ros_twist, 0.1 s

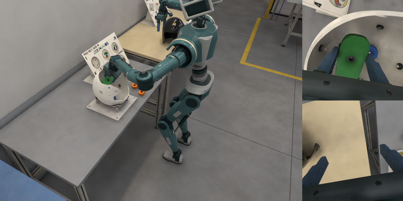R 422 -338 317, 0 0 -100, 0 100 0, 110. L 484 359 210, 41 -16 -90, -91 -4 -41, 57. Base. Camera -282 1358 1151, 30 -67 -68, -89 -45 4

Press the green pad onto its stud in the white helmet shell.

right_twist: {linear: {x: 0.000, y: 0.000, z: 0.000}, angular: {x: 0.00, y: 0.00, z: 0.00}}
right_gripper: {position: 0.110}
left_twist: {linear: {x: 0.063, y: -0.024, z: -0.122}, angular: {x: 0.22, y: -0.60, z: 0.17}}
left_gripper: {position: 0.047}
cmd_vel: {linear: {x: 0.000, y: 0.000}, angular: {z: 0.00}}
